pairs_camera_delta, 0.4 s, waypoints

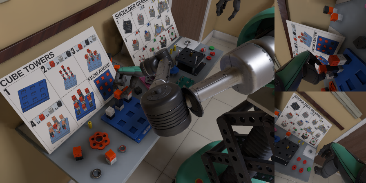R 410 -357 1042, -8 65 75, -74 -54 39, 40, tips 15 19 124, 21 74 125, 4 74 125, -12 75 122, -27 77 109. L -73 4 867, -47 87 16, 80 50 -33, 12, tips 15 -27 124, 15 -63 126, 6 -45 63, -11 -43 56, -22 -42 51. Camera 1519, 1 -70 -71

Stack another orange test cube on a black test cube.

R: position x=+0 y=+0 z=+0 grip=+1 thumb thumb_x=+0 thumb_y=+0 thumb_z=+0 index index_x=+0 index_y=+0 index_z=+0 middle middle_x=+0 middle_y=+0 middle_z=+0 ring ring_x=+0 ring_y=+0 ring_z=+0 little little_x=+0 little_y=+0 little_z=+0 | L: position x=+0 y=-3 z=-4 rotation rx=+0.0 ry=+0.1 rz=+0.0 grip=+7 thumb thumb_x=+0 thumb_y=+7 thumb_z=+0 index index_x=+0 index_y=-7 index_z=+0 middle middle_x=+0 middle_y=+1 middle_z=+1 ring ring_x=+0 ring_y=+1 ring_z=+2 little little_x=+0 little_y=+1 little_z=+2
